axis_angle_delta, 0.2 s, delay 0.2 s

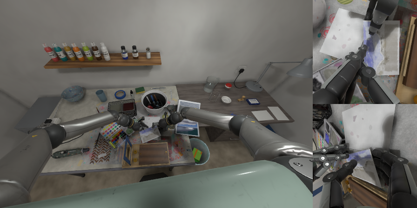R 522 -69 44, 17 58 -80, -8 -80 -60, 35, tips 0 -27 145, 23 26 147, 0 26 147, -23 26 146. L 530 26 44, 7 -54 -84, -99 -12 -1, 0, tips 0 -22 143, 23 -3 154, 0 -32 158, -23 -9 156. Base. Head -9 52. Camera 130 -12 852, 61 -9 -78, -15 -99 0

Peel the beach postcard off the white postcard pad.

right position: 0.8 1.0 0.2; rotation: 0.07 -0.30 0.95 8.2; gripper: 3.1; thumb: 0.0 0.3 0.0; index: 0.0 -0.2 0.0; middle: 0.0 -0.2 0.0; ring: 0.0 -0.1 0.0
left position: 0.0 0.0 -0.1; thumb: 0.0 -1.5 -1.1; index: 0.0 -0.6 0.1; middle: 0.0 1.8 -0.1; ring: 0.0 0.0 -0.1
base: 0.0 0.0 0.0
head: -0.1 0.0
